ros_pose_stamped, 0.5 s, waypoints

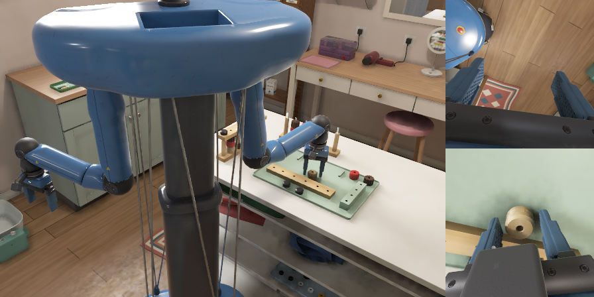R 210 -575 833, 0 0 -100, -46 -89 0, 54. L 220 472 864, 0 0 -100, 64 77 0, 94. Base. Camera -1007 152 1768, 82 -23 -52, -26 -97 2
right_pose: {position: {x: 0.2101, y: -0.5749, z: 0.8328}, orientation: {x: -0.971, y: 0.237, z: -0.001, w: 0.000}}
right_gripper: {position: 0.0537}
left_pose: {position: {x: 0.2195, y: 0.4716, z: 0.8638}, orientation: {x: 0.343, y: 0.939, z: 0.000, w: 0.001}}
left_gripper: {position: 0.0940}
base: {forward: 0.0000, left: 0.0000, turn_left: 0.000}

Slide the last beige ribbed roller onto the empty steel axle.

right_pose: {position: {x: 0.2102, y: -0.5750, z: 0.8262}, orientation: {x: -0.971, y: 0.237, z: -0.001, w: 0.000}}
right_gripper: {position: 0.0137}
left_pose: {position: {x: 0.2195, y: 0.4718, z: 0.8638}, orientation: {x: 0.343, y: 0.939, z: 0.000, w: 0.001}}
base: {forward: 0.0000, left: 0.0001, turn_left: 0.000}
